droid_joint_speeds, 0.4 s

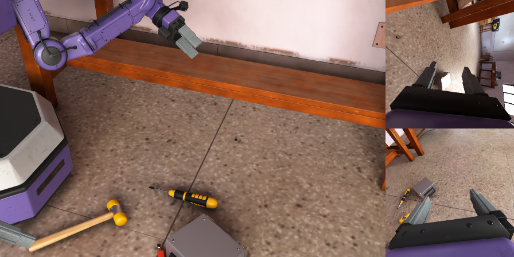R joints 133 26 -27 110 126 -59 40, 529 -423 397, 77 29 -57, 34 -94 -1, 94. L joints 16 -10 -135 108 -114 -99 -143, 554 404 389, 83 -27 -48, 31 -50 81, 63. Torso joints 252. Camera 937 -729 1029, -25 74 -62, 94 33 1

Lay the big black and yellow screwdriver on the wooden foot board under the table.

[0.00, 0.00, 0.00, 0.00, 0.00, 0.00, 0.00, 0.00, 0.36, -0.10, 0.16, -0.93, -0.68, 1.09, 0.34, 0.33, 0.000]
